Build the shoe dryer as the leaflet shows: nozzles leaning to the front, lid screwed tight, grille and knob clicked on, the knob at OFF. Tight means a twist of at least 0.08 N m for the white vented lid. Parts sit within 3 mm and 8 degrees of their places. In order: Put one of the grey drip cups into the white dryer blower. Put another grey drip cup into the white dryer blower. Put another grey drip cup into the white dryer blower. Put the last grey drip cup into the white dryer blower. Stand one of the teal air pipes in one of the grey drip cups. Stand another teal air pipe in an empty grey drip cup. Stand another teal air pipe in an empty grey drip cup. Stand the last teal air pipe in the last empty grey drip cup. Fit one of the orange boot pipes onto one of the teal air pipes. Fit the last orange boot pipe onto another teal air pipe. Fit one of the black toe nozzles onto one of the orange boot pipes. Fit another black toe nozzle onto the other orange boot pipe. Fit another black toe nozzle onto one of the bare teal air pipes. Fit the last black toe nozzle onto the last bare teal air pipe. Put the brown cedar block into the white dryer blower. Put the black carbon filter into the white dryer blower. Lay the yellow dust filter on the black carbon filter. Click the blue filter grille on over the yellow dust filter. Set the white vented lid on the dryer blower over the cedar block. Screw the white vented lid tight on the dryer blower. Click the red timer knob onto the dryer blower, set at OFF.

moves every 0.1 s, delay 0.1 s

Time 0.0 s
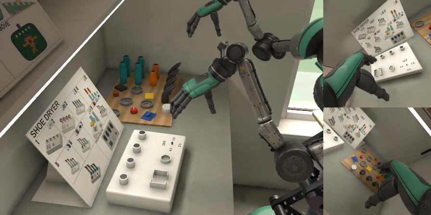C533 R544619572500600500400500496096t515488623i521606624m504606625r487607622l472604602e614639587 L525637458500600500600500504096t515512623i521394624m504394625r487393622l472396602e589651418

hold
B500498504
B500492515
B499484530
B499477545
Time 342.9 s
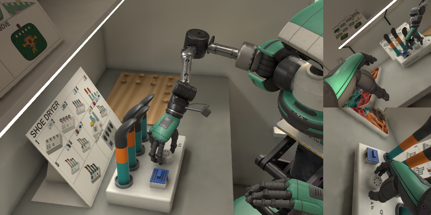C533 R504682459500600500433500426053t515513624i524581625m506581625r490540566l479539559e535625562 L562651379441579519575562476096t515512623i521394624m504394625r487393622l472396602e667681386

Rt500503500i499499500m500499500
Rt500506499i499500500m500501499r500500498l500500498
Rt501511498i499498499m500499498r500500497l501500497
Rt501510498m500497499
Rt501512498i500494499m500495499r500500497l501501497
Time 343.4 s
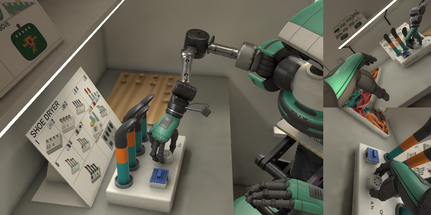C533 R504682459500600500434500425040t515519624i523574625m506574625r490540564l479539558e535625562 L562651379441579519575562476096t515512623i521394624m504394625r487393622l472396602e667681386

Rr500500497
Rl500500498
Rr500500497l500500498
R500499500500501500500l500500498
R500500500500503500500r500501497l500501498
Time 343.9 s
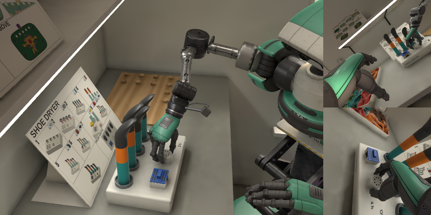C533 R504682459500600500434500425038t515520624i524573625m506573625r490540560l479540554e535625562 L562651379441579519575562476096t515512623i521394624m504394625r487393622l472396602e667681386

R500501499500506500500
R500501500500509500500
R500502500500511500500r499501499l500501499
R500502500500512500500
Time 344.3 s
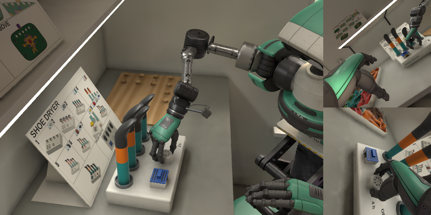C533 R504682459500600500428500431038t515520624i524573625m506573625r491541557l479541552e535625561 L562651379441579519575562476096t515512623i521394624m504394625r487393622l472396602e667681386

R500501500500512500500
R500501500500512500500r500501499
R500502500500512500500
R500502500500512500500
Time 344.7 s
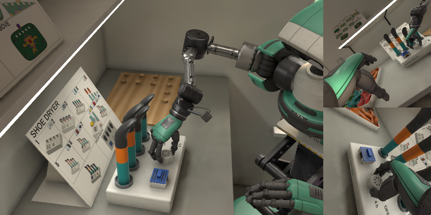C533 R504682459500600500417500444038t515520624i524573625m506573625r490542557l478541551e534625558 L562651379441579519575562476096t515512623i521394624m504394625r487393622l472396602e667681386

R499501500500512500500
R499501500501512500500
R499501500501512500500
R500502500500512500500
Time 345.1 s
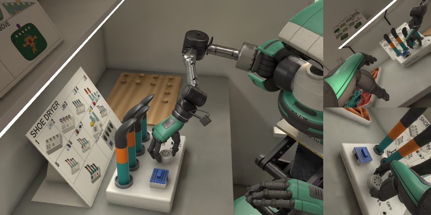C533 R504682459500600500409500459038t515520624i524573625m506573625r490542556l478541551e533624555 L562651379441579519575562476096t515512623i521394624m504394625r487393622l472396602e667681386

R500502500500512500500
R499501500500512500500
R499501500500512500500
R499501500501512500500
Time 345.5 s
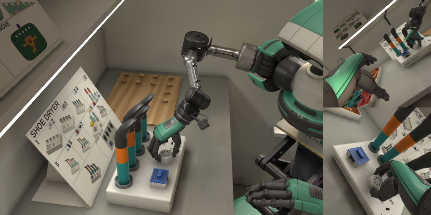C533 R504682459500600499403500476038t514520624i524573625m506573625r490542556l478541551e532624551 L562651379441579519575562476096t515512623i521394624m504394625r487393622l472396602e667681386

R499502500501512500500
R499502500500512500500t503512498i499495499
R499501500500512500500
R499501500500512500500
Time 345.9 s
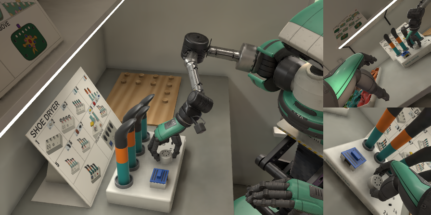C533 R504682459500600500400500493038t514520624i524573625m506573625r490542556l478541551e532624547 L562651379441579519575562476096t515512623i521394624m504394625r487393622l472396602e667681386

R500502500500512500500
R499502500500512499500
R499501500501512499500
R499501500501512500500
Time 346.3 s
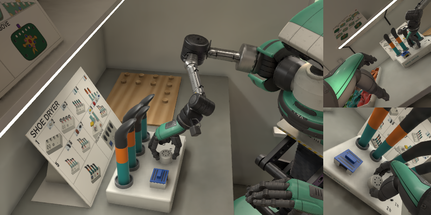C533 R504682459500600499401500510038t515520624i524573625m506573624r490542556l478541551e531624543 L562651379441579519575562476096t515512623i521394624m504394625r487393622l472396602e667681386

R500502500500512500500
R500502500500512500500
R499501500500512500500
R499501500500512500500
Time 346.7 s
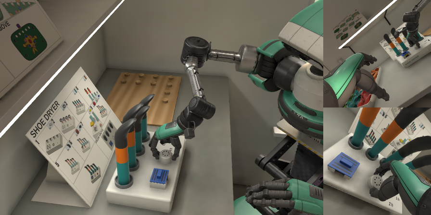C533 R504682459500600500404500527038t515520624i524573625m506573624r490542556l478541551e531625538 L562651379441579519575562476096t515512623i521394624m504394625r487393622l472396602e667681386

R499502500501512500500
R499502500501512500500
R500501500500512500500
R499501501500512500500
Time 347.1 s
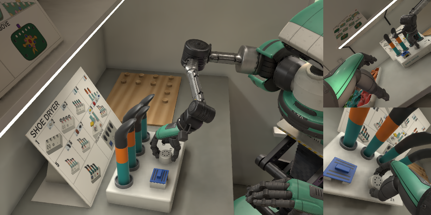C533 R504682459500600500410500543038t515520624i524573625m506573624r490542556l478541551e531625533 L562651379441579519575562476096t515512623i521394624m504394625r487393622l472396602e667681386

R499502500500512500500
R499502500500512500500
R499501501500512499500
R499501500500512499500
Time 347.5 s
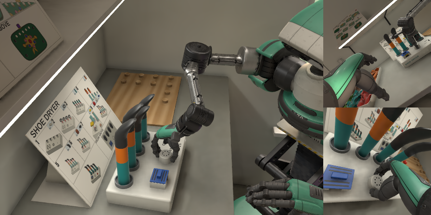C533 R504682459499600500419500558038t515520624i524573625m506573624r490542556l478541551e532626529 L562651379441579519575562476096t515512623i521394624m504394625r487393622l472396602e667681386

R499502500501512500500
R500502500501512500500
R500501501500511500500
R499501501500511500500
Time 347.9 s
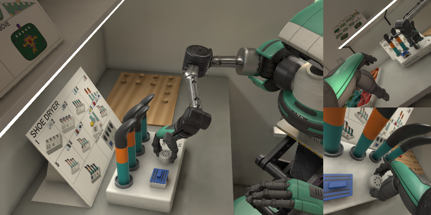C533 R504682459500600500430500572038t515520624i524573625m506573624r490542556l478541551e532628525 L562651379441579519575562476096t515512623i521394624m504394625r487393622l472396602e667681386

R499502501500510500500
R499501501500508500500
hold
R499501500500502500500
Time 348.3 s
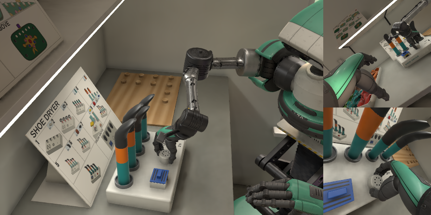C533 R504682459500600500441500581038t515520624i524573625m506573624r490542556l478541551e533629522 L562651379441579519575562476096t515512623i521394624m504394625r487393622l472396602e667681386

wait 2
Rt501507499i499497500m500498500
Rt500501500i500499500m500499500
Rt500499500i500501500m500501500
Rt500499500i500502500m500502500
R500501501t500498500i500503500m500503500
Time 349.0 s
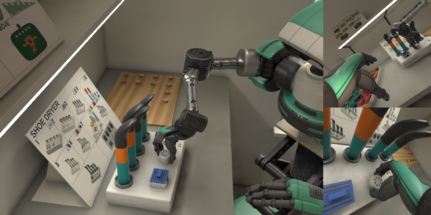C533 R504682459499600500442500582041t515518624i524574625m506574625r490542556l478541551e533629522 L562651379441579519575562476096t515512623i521394624m504394625r487393622l472396602e667681386

Rt501498500i500503500m500503500
Rt501494500i500505500m500505500r500499502l500499502
Ri500505500m500505500r500497503l501497503
Rt500497500r500498506l500498505
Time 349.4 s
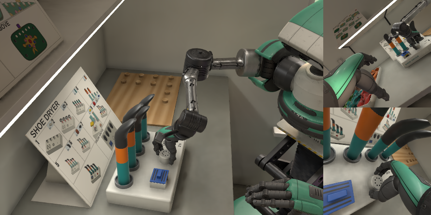C533 R504683459500600500442500582049t515514624i524578625m506578625r490542557l478541552e533629522 L562651379441579519575562476096t515512623i521394624m504394625r487393622l472396602e667681386

Rr500499504
R500500500500498500500r500500503l500500502
R500500500500495500500r500500502l501500502e501493502
R500500500500491500500r500500502e501489505
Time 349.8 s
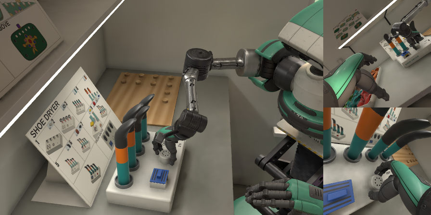C533 R504683459500600500441500580054t515512624i524581625m506581625r490540562l478539556e533629522 L562651379441579519575562476096t515512623i521394624m504394625r487393622l472396602e667681386

R501498499500486500500r500500502l500500502e500485509
R501500500500482500500r500500502l500500502e499485511
R500499500500481500500r500500502e500485514
R500498500500481500500e500489515
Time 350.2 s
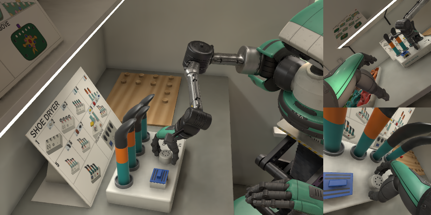C533 R504683459500600500425500566054t515512624i524581625m506581625r490540565l479539559e533624526 L562651379441579519575562476096t515512623i521394624m504394625r487393622l472396602e667681387

R501498501500481500500e499494516
R501500501500481499500e498498516
R499499500500481500500
R499500500500481500500
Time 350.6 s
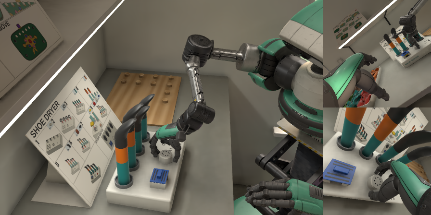C533 R504682459500600500410500543054t515512624i524581625m506581625r490540566l479539559e533620532 L562651379441579519575562476096t515512623i521394624m504394625r487393622l472396602e667681387

R500499500500481500500
R501499500499481500500
R500500500499481500500
R500500500500481500500
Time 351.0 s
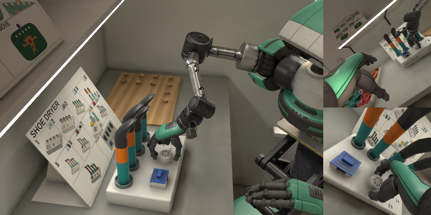C533 R504682459500600500401500516054t515512624i524581625m506581625r490540566l479539559e532620539 L562651379441579519575562476096t515512623i521394624m504394625r487393622l472396602e667681387

R500500500500481500500
R500499500500482500500
R500499501500482500500
R500499500500481500500
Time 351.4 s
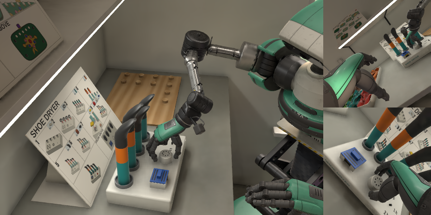C533 R504682459500600501401500488054t515512624i524581625m506581625r490540566l479539559e532621546 L562651379441579519575562476096t515512623i521394624m504394625r487393622l472396602e667681387

R500500500499481500500
R500500500499481500500
R500500501500481500500
R500499501500481500500
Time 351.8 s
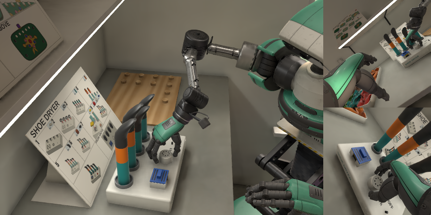C533 R504682459500600500408500461054t515512624i524581625m506581625r490540566l479539559e533623553 L562651379441579519575562476096t515512623i521394624m504394625r487393622l472396602e667681387

R500499500499482500500
R500500500499482500500
R501500500500481499500e503500511
R501500500500483500500
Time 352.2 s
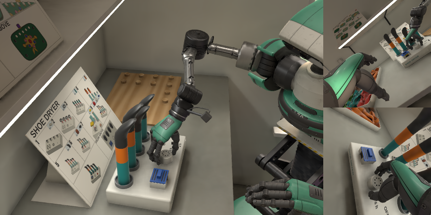C533 R504682459500600500422500438054t515512624i524581625m506581625r490540566l479539559e534625559 L562651379441579519575562476096t515512623i521394624m504394625r487393622l472396602e667681387

R500499500500487500500
R501500501500492500500
hold
hold
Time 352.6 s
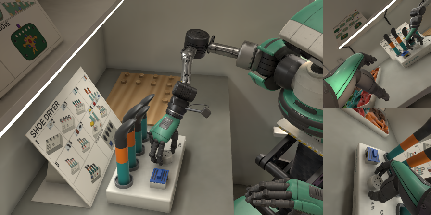C533 R504682459499600500433500425054t515512624i524581625m506581625r490540566l479539559e535625561 L562651379441579519575562476096t515512623i521394624m504394625r487393622l472396602e668681387

R500500500t500502500i500498500m500499500
Rt500508500i500493500m500493500
Rt500512500i500488500m500489500
Rt500507500i500493500m500492500
Rt500503499i499500500m500501500r500500499
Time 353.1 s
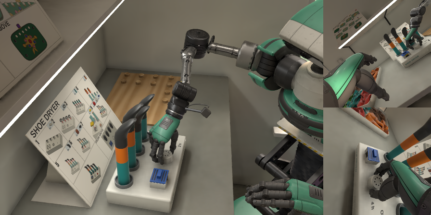C533 R504682459500600500433500425040t515519625i524573625m506573625r490540566l479539559e535625561 L562651379441579519575562476096t515512623i521394624m504394625r487393622l472396602e668681387

Rt500507498i499499499m500501499r500500497l500500498
Rt501511498i499497499m500499499l501500497
Rr500500497
Rt501511498i500494499m500496499r500500497l501501497
Rr500500497
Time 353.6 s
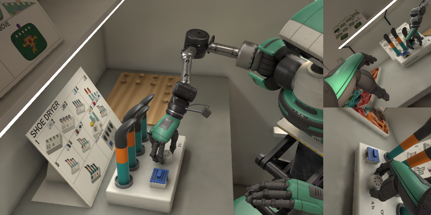C533 R504682459500600500433500426039t515520624i523574625m506574624r490540563l479539557e535625562 L562651379441579519575562476096t515512623i521394624m504394625r487393622l472396602e668681387

Rr500500497l500500498
Rr500501497l500500498
R500499500500502500500l500500498
R500500500500504500500r500501498l500501498
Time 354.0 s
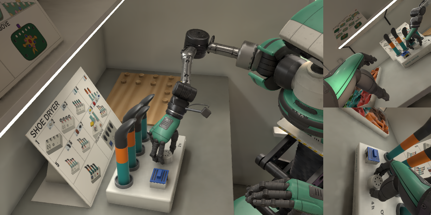C533 R504682459500600500433500426038t515520624i524573625m506573624r490540559l479540554e535625562 L562651379441579519575562476096t515512623i521394624m504394625r487393622l472396602e668681387

R500501500500508500500
R500501500500512500500r500501498l500501499
R500502500500513499500
R500502499500513500500
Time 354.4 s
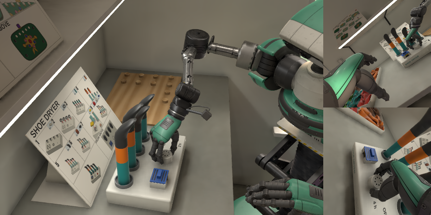C533 R504683459500600500424500435038t515520624i524573625m506573624r490541557l479541552e535625560 L562651379441579519575562476096t515512623i521394624m504394625r487393622l472396602e668681387

R500502500500513500500r499501499l500501499
R500501500500514500500
R500501500501514500500
R500502500501513500500
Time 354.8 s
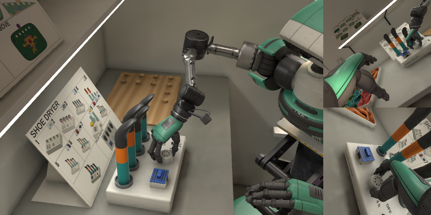C533 R504683459500600499413500451038t515520624i524573625m506573624r490542556l478542551e534625557 L562651379441579519575562476096t515512623i521394624m504394625r487393622l472396602e668681387

R499502500500513500500
R500501500500513500500
R500501500500514500500
R499502500501514500500
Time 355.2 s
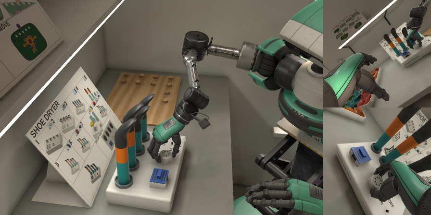C533 R504683459500600499405499469038t515520624i524573625m506573624r490542556l478542551e533624553 L562651379441579519575562476096t515512623i521394624m504394625r487393622l472396602e668681387

R499501500501513500500
R500501500500513500500
R500501500500513499500
R500501500500513499500
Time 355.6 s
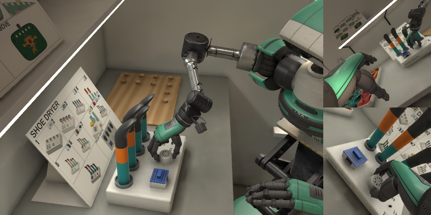C533 R504683459500600500401500488038t515520624i524573625m506573624r490542556l478542551e532624549 L562651379441579519575562476096t515512623i521394624m504394625r487393622l472396602e668681387

R500502500500514500500
R500501500501514500500t503512499r500501500
R499501500501513500500
R499501500500513500500
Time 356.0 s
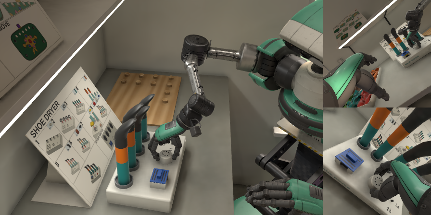C533 R504683459500600500400500508038t515520624i524573625m506573624r490543556l478542551e532624544 L562651379441579519575562476096t515512623i521394624m504394625r487393622l472396602e668681387

R500501500500513500500
R500502500500513500500
R499501500500513500500
R499501500501514500500
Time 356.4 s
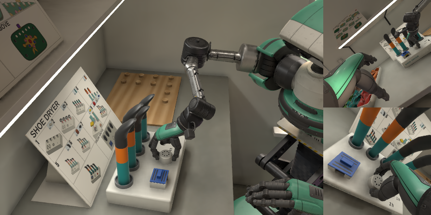C533 R504683459500600499404500527038t515520624i524573625m506573624r490543556l478542551e532625539 L562651379441579519575562476096t515512623i521394624m504394625r487393622l472396602e668681387

R499501500501514500500
R499501500500513500500
R499502500500513500500
R500501500500513500500
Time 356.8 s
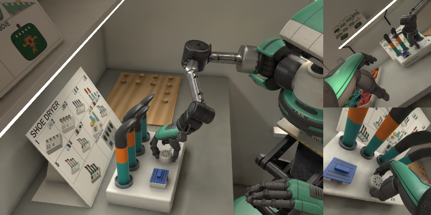C533 R504683459500600500411500545038t515520624i524573625m506573624r490543556l478542551e532626534 L562651379441579519575562476096t515512623i521394624m504394625r487393622l472396602e668681387

R500501500500513500500
R499501500500513500500
R499501500501514500500
R499501500501514500500
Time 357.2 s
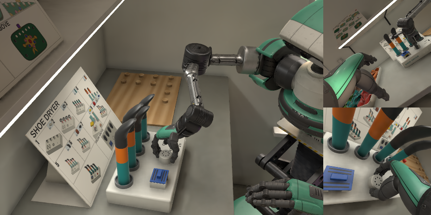C533 R504683459500600500421500561038t515520624i524573625m506573624r490543556l478542551e532627529 L562651379441579519575562476096t515512623i521394624m504394625r487393622l472396602e668681387

R499501500500513500500
R499502501500513500500
R499501501500513500500
R499501500500512500500
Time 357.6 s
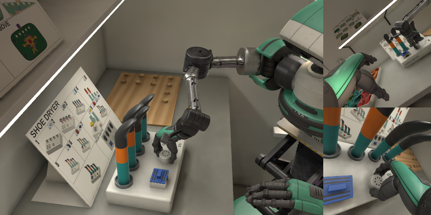C533 R504683459500600500435500576038t515520624i524573625m506573624r490543556l478542551e533629524 L562651379441579519575562476096t515512623i521394624m504394625r487393622l472396602e668681387

R499501500500510500500
R499501501500507500500
hold
hold
